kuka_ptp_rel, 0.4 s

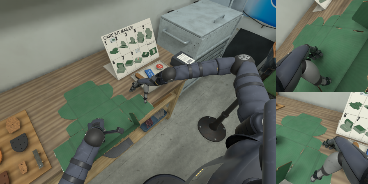R joints 91 62 -107 108 67 -33 68, 559 -198 914, -3 47 -88, 100 0 -3, 96, tips 15 -10 124, 21 104 125, 4 104 126, -13 104 122, -28 102 104. L joints 54 35 -68 106 40 -65 38, 544 68 844, 1 -1 -100, -87 48 -2, 72, tips 15 -4 125, 21 -90 126, 4 -91 125, -12 -92 122, -27 -89 109. Torso joints 670. Base. Camera 205 178 1578, 44 -46 -78, -69 -72 4

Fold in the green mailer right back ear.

R: PTP_REL {A1 -3.37, A2 0.92, A3 -1.32, A4 -6.91, A5 22.23, A6 14.84, A7 -18.03}
R: SET_index({index_x 0.1, index_y 1.3, index_z -0.5})
R: SET_middle({middle_x 0.0, middle_y 1.0, middle_z 0.3})
R: SET_ring({ring_x -0.1, ring_y 2.0, ring_z 0.0})
L: PTP_REL {A1 -3.12, A2 0.57, A3 -0.66, A4 0.60, A5 -6.75, A6 3.81, A7 1.56}
L: GRIP(72.9)
